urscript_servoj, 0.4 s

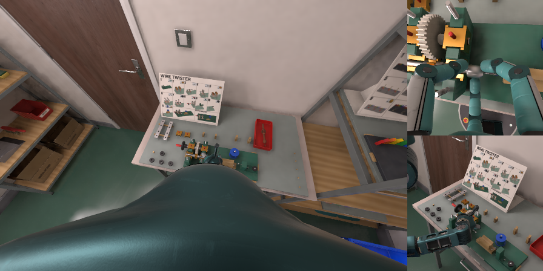R joints 38 -22 119 69 -83 76, 371 -12 91, 56 15 -81, -41 -80 -43, 25, tips 0 -21 151, 16 9 152, -20 11 152. Torso joints 746. Base. Camera 96 4 824, 50 3 -87, 7 -100 0
servoj([0.6624, -0.3892, 2.0808, 1.1983, -1.4496, 1.3197])
rq_move(212)
set_thumb([0.000, -0.021, 0.151])
set_index([0.016, 0.009, 0.152])
set_middle([-0.020, 0.011, 0.152])
set_torso([0.746])
set_base([0.000, 0.000, 0.0000])

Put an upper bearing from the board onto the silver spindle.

servoj([0.6292, -0.3672, 2.1904, 1.1361, -1.4890, 1.4985])
rq_move(208)
set_thumb([0.000, -0.022, 0.152])
set_index([0.019, 0.011, 0.152])
set_middle([-0.018, 0.011, 0.152])
set_base([0.000, 0.000, -0.0002])
